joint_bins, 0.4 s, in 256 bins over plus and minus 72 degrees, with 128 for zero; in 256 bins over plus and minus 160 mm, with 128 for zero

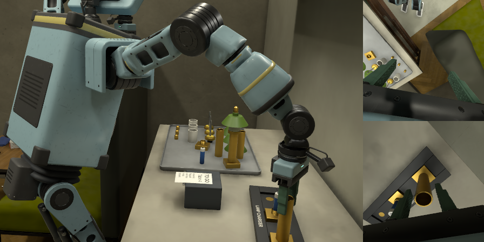R joints 16 119 -60 81 -35 46 28, 200 -752 949, 0 -1 -100, -97 -22 0, 47. L joints 3 139 37 119 138 -79 47, 353 249 1213, 0 0 -100, 0 100 0, 110. Torso joints 471. Base. Camera -516 -1195 1382, 62 73 -28, 77 -64 4

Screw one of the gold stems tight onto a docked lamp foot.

128 128 128 128 128 128 128 90 128 128 128 128 128 128 128 255 128 128 128 128
